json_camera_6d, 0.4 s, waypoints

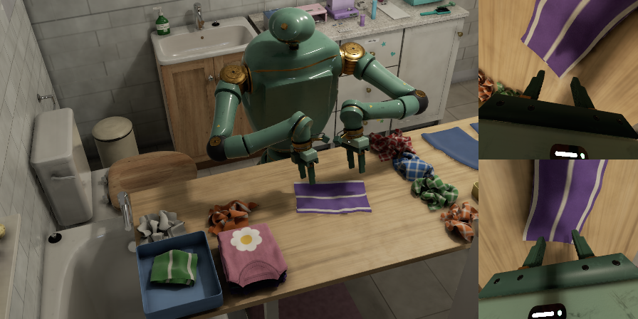R 245 66 1767, 19 88 43, 40 33 -85, 52. L 427 28 1796, 16 93 34, -40 -26 88, 52. Base. Camera 1243, -7 -78 -62
{"right": {"position": [0.245, 0.066, 1.767], "rotation": [0.894, -0.336, 0.295, 0.405, 0.328, -0.854], "gripper": 0.052}, "left": {"position": [0.427, 0.028, 1.796], "rotation": [-0.903, 0.278, -0.327, -0.398, -0.257, 0.881], "gripper": 0.052}, "base": [0.000, 0.000, 0.000]}

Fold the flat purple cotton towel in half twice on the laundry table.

{"right": {"position": [0.269, 0.094, 1.727], "rotation": [0.597, -0.568, 0.566, 0.772, 0.216, -0.597], "gripper": 0.052}, "left": {"position": [0.399, 0.041, 1.791], "rotation": [-0.619, 0.462, -0.635, -0.768, -0.183, 0.614], "gripper": 0.052}, "base": [0.000, 0.000, 0.000]}
